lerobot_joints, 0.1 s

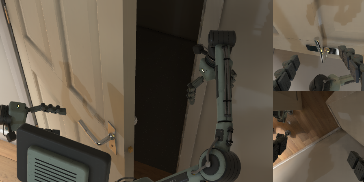R joints 30 143 -18 79 133 -115 -24, 229 -567 1148, 0 0 -100, 0 -100 0, 116. L joints 84 34 -58 112 -51 55 -107, 387 -113 1047, -28 -90 -34, 12 -38 92, 81. Torso joints 228. Camera -481 -2 2200, 59 -26 -76, -39 -92 1
{"right_j1.pos": 29.7, "right_j2.pos": 142.6, "right_j3.pos": -18.5, "right_j4.pos": 79.0, "right_j5.pos": 133.3, "right_j6.pos": -115.4, "right_j7.pos": -23.6, "right_grip.pos": 100, "left_j1.pos": 83.9, "left_j2.pos": 33.8, "left_j3.pos": -57.8, "left_j4.pos": 112.4, "left_j5.pos": -50.7, "left_j6.pos": 55.5, "left_j7.pos": -107.5, "left_grip.pos": 70, "t1.pos": 228.5}

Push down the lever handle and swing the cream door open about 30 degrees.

{"right_j1.pos": 30.1, "right_j2.pos": 142.4, "right_j3.pos": -18.8, "right_j4.pos": 79.7, "right_j5.pos": 133.2, "right_j6.pos": -115.0, "right_j7.pos": -23.4, "right_grip.pos": 100, "left_j1.pos": 83.6, "left_j2.pos": 34.1, "left_j3.pos": -58.0, "left_j4.pos": 112.4, "left_j5.pos": -50.4, "left_j6.pos": 55.6, "left_j7.pos": -108.1, "left_grip.pos": 70, "t1.pos": 232.3}
